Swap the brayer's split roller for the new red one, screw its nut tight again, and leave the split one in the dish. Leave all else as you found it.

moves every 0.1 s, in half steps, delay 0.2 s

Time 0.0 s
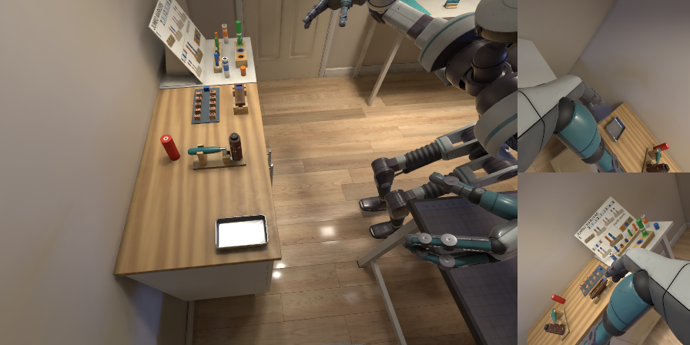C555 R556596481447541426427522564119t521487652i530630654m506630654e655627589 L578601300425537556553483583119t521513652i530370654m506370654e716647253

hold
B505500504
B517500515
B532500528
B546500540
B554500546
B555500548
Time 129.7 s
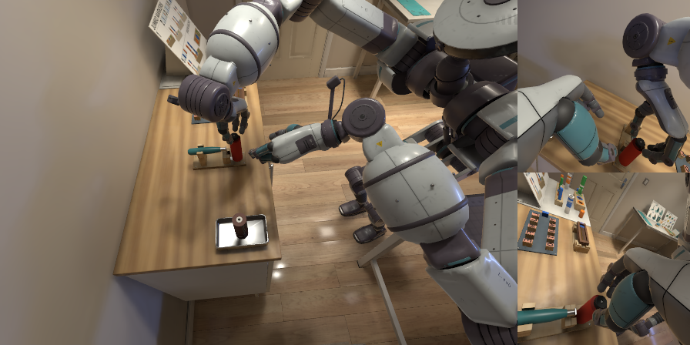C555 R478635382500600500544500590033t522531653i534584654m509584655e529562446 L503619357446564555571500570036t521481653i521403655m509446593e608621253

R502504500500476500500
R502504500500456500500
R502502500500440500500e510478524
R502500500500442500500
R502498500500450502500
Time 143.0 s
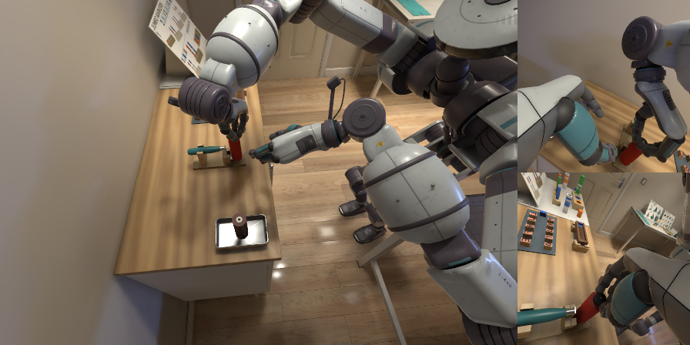C555 R478636382500600501545499589004t515547650i535579655m508564648e528563446 L503619357446564555571500570036t521481653i521403655m509446593e608620253

Rt512513496i497487496
Rt504505499i499496499m500500501
Rt500500499i501500500m500499500
R496502501498500500500t500499500i500501500m500501500
hold
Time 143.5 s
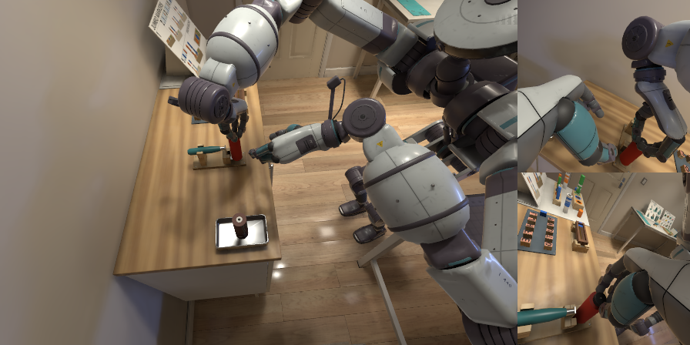C555 R478636382500600501545499589006t514545651i535580655m508565649e528563446 L503618357446564555571500570036t521481653i521403655m509446593e608620253

Rt502499500i499501500m500502500
R496500501500498502500t502498500i500503500m500504501e505492497
R496482501t504491501i499507500m500512503e514476492
R498460502t506485502i499510499m501521505e521464493
R502446511497496506500t505484502i499510499m501527504e525454510
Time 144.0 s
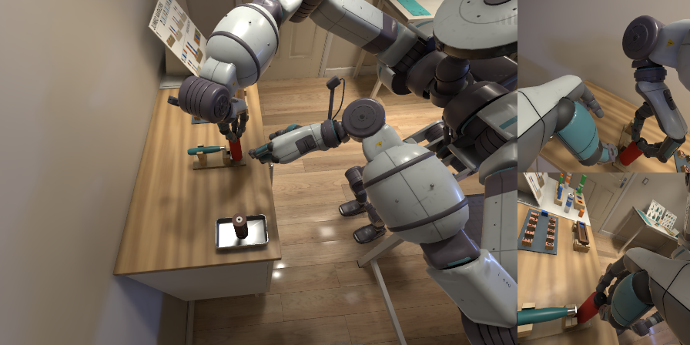C555 R478635382500600501544500590012t515543651i535583655m508567649e528563446 L503619357446564555571500570036t521481653i521403655m509446593e608621253

R505446521496490513500t503487502i499509500
R506456534495484519500t501489501i500509500m500512501
R510470538494480523500t501491500i500507500
R509478540494478525500i500503500e520470585
R509478540494478525500e511488593
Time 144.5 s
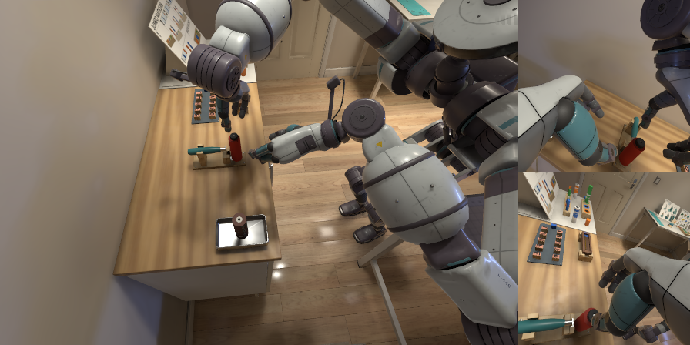C555 R478623387489599497536507593055t520522653i534598654m509597654e535551452 L503619357446564555571500570036t521481653i521403655m509446593e608621253

R507478542494478525500i500498500e506502596
R507478542492478525500i500499500e506510596
R509478540492478525500e506518594
R509478540494480525500e507524592
R507480540494480525500e505534590
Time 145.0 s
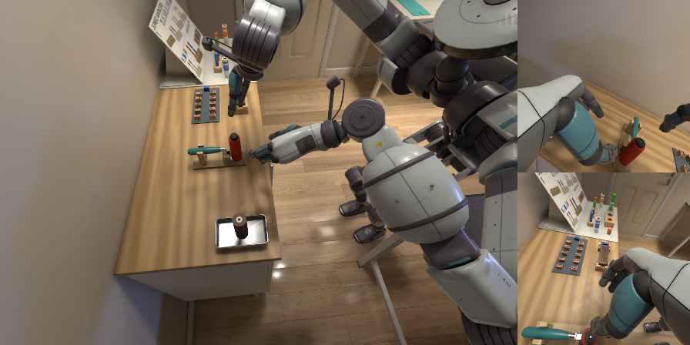C555 R480617397467593485512520597060t521518653i534598654m509598654e538548477 L503619357446564555571500570036t521481653i521403655m509446593e608621253

R507480540494478525500e507540592
R507480542494478525500e509544593
R507480542494480525500e509548589
R505482539492480525500e510556585
R506482536492480523500e513556579
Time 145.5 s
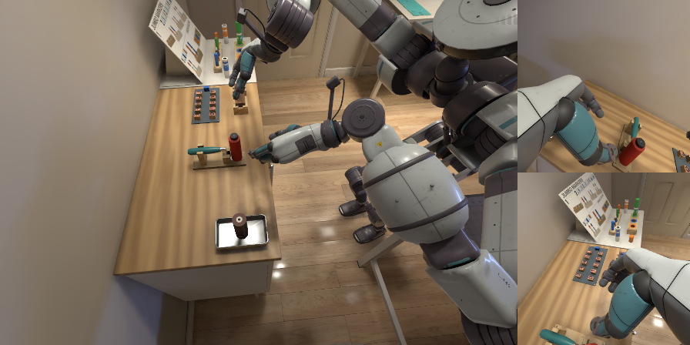C555 R481610408450582471486525596060t521518653i534598654m509598654e540557502 L503619357446564555571500570036t521481653i521403655m509446593e608621253

R503488529495484517500e512546561
R503490521498490514500e509532540
Re505518521
R500500502
R500500500500500500500
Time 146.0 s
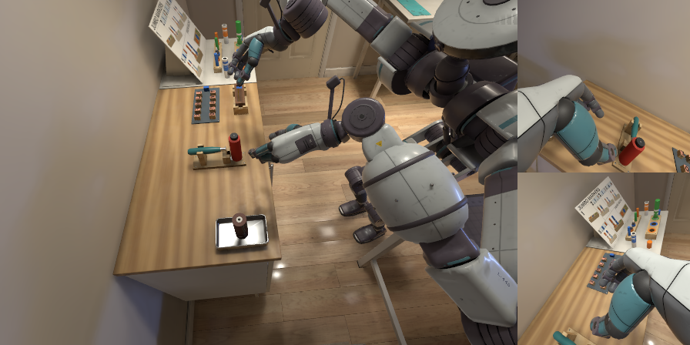C555 R482606415442571460469526591060t521518653i534598654m509598654e543570520 L503619358446564555571500570036t521481653i521403655m509446593e608621253

R500500500
hold
hold
hold
hold
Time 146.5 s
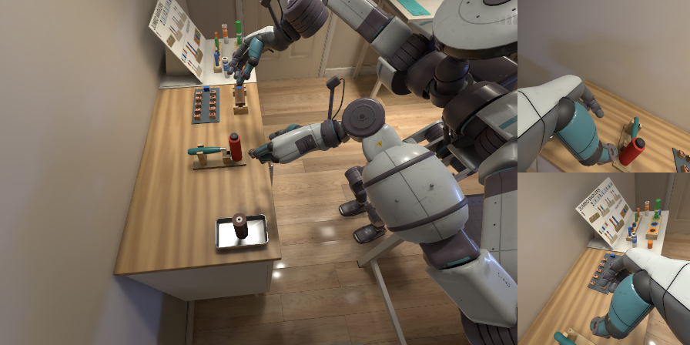C555 R482606415442571460469526591060t521518653i534598654m509598654e543570521 L503619358446564555571500570036t521481653i521403655m509446593e608621253

hold
hold
hold
hold
hold
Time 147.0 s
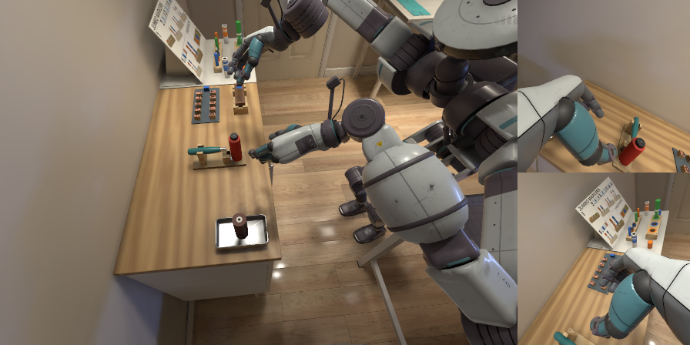C555 R482606415442571460469526591060t521518653i534598654m509598654e543570521 L503619357446564555571500570036t521481653i521403655m509446593e608621253

hold
hold
hold
hold
hold
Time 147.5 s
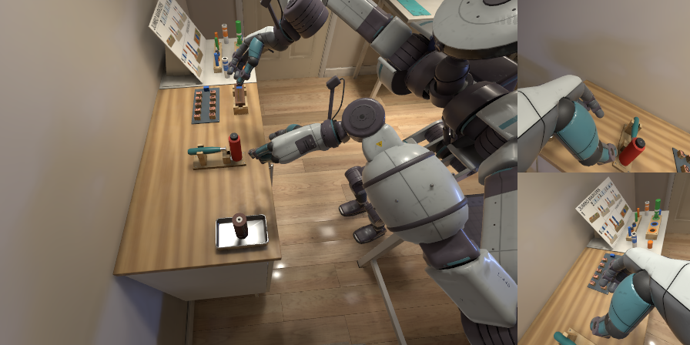C555 R482606415442571460469526591060t521518653i534598654m509598654e543570521 L503619357446564555571500570036t521481653i521403655m509446593e608621253

done
